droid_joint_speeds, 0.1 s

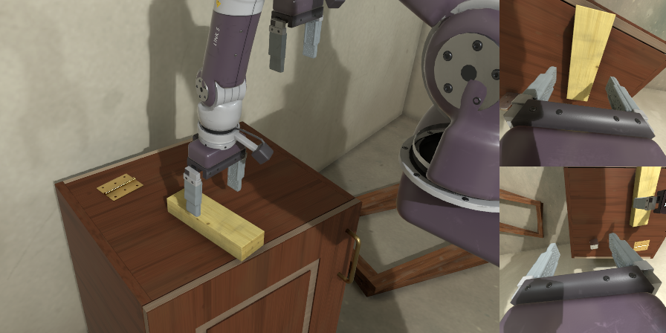R joints -8 29 31 76 0 43 9, 501 -123 273, 0 0 -100, 0 100 0, 94. L joints -11 58 25 80 -3 13 13, 480 114 80, 7 0 -100, 0 100 0, 94. Torso joints 780. Camera -34 619 628, 54 -63 -56, -74 -67 3

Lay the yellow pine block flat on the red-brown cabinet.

[0.00, 0.00, 0.00, 0.00, 0.00, 0.00, 0.00, 0.00, 0.01, 0.17, 0.01, -0.13, -0.01, -0.05, 0.00, 0.00, -0.001]
